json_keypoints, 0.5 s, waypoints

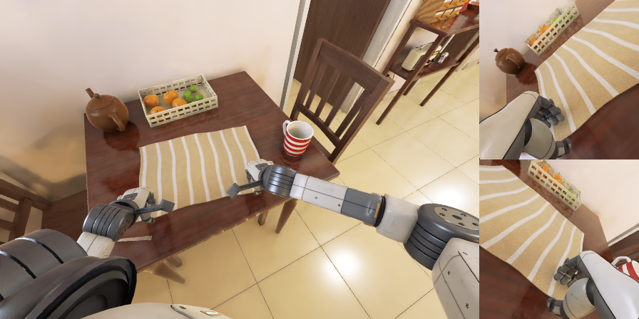R 429 86 29, 1 1 -100, 82 57 1, 30, tips 15 24 125, 21 70 125, 4 70 125, -12 70 122, -27 72 109. L 249 346 25, -2 0 -100, -82 -57 2, 31, tips 15 -24 124, 21 -69 125, 4 -70 125, -13 -70 122, -28 -72 109. Camera 110 24 596, 57 20 -80, 33 -95 0
{"right": {"points": [428.1, 84.9, 149.3, 408.4, 71.3, 29.0, 449.8, 99.8, 29.5], "thumb": [14.7, 24.3, 124.6], "index": [21.0, 69.5, 125.2], "middle": [4.1, 69.5, 125.5], "ring": [-12.5, 70.1, 121.8], "little": [-27.3, 72.2, 109.3]}, "left": {"points": [251.2, 345.9, 144.8, 227.9, 331.2, 25.3, 269.5, 359.9, 24.4], "thumb": [15.0, -23.8, 124.4], "index": [21.0, -69.0, 125.5], "middle": [3.9, -69.7, 125.2], "ring": [-12.7, -70.2, 122.0], "little": [-27.7, -72.1, 109.4]}}

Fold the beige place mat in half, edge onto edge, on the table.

{"right": {"points": [427.8, 85.9, 129.2, 408.3, 72.4, 9.0, 449.6, 100.8, 9.5], "thumb": [14.6, 24.4, 124.6], "index": [21.0, 68.7, 125.4], "middle": [4.1, 69.4, 125.5], "little": [-27.2, 72.0, 109.3]}, "left": {"points": [250.6, 343.7, 127.8, 228.3, 329.7, 8.0, 269.8, 358.2, 7.6], "thumb": [15.1, -24.4, 124.4], "index": [21.5, -69.8, 125.8], "middle": [4.4, -70.1, 125.2], "ring": [-12.7, -69.7, 122.0], "little": [-27.5, -72.8, 109.3]}}
